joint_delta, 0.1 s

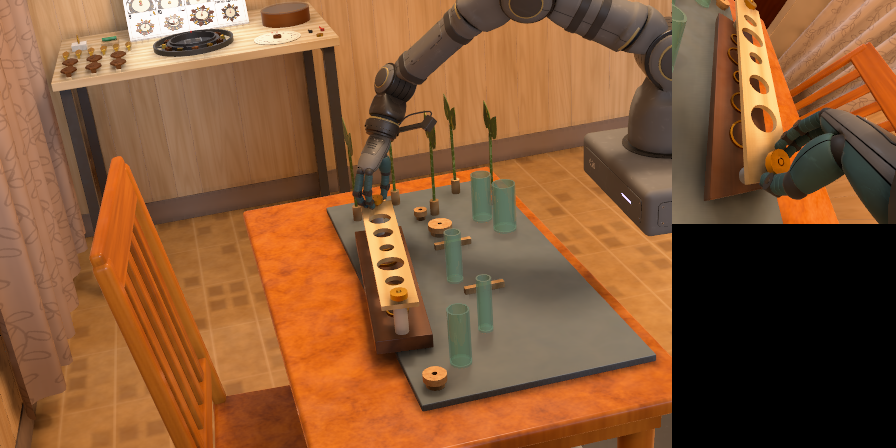R joints 10 54 -22 80 70 55 -112, 561 -120 112, 0 0 -100, 72 70 0, 29, tips 13 18 104, 18 60 105, 4 60 105. Torso joints 578. Base. Camera 752 1483 845, -6 -90 -43, -99 12 -11

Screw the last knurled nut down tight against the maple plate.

R500500500500500500500492t500504500i500495500m500495500 B500500500
